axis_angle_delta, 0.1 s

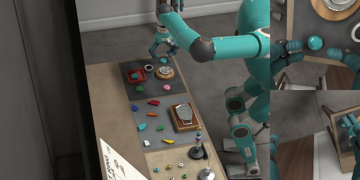R 439 -17 243, 0 0 -100, 0 100 0, 126, tips 0 -75 146, 12 74 147, -12 74 147. L 500 128 32, 0 1 -100, 92 39 0, 37, tips 0 28 130, 12 -26 131, -12 -26 131. Camera 535 1715 1305, 4 -73 -68, -100 -4 -2

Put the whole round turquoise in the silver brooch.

right position: 0.0 0.0 0.0
left position: 0.0 0.0 -0.1; rotation: -0.37 0.51 0.77 0.1; gripper: 3.7; thumb: 0.0 0.0 0.0; index: 0.0 0.0 0.0; middle: 0.0 0.0 0.0
